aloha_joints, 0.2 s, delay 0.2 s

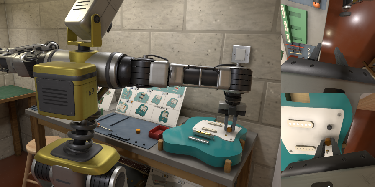R joints 80 78 -94 82 -90 76 1, 411 -508 73, 0 0 -100, 6 -100 0, 21. L joints 112 91 -101 126 -84 99 110, 305 373 202, 0 0 -100, -97 26 0, 44. Torso joints 465. Base. Camera -687 -487 503, 90 34 -26, 36 -93 1
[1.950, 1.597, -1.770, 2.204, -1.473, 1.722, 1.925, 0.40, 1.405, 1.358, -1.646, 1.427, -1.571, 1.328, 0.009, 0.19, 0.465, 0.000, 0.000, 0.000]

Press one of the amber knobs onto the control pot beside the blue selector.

[1.950, 1.598, -1.769, 2.204, -1.472, 1.724, 1.925, 0.40, 1.414, 1.364, -1.639, 1.437, -1.573, 1.346, 0.012, 0.00, 0.465, 0.000, 0.000, 0.000]
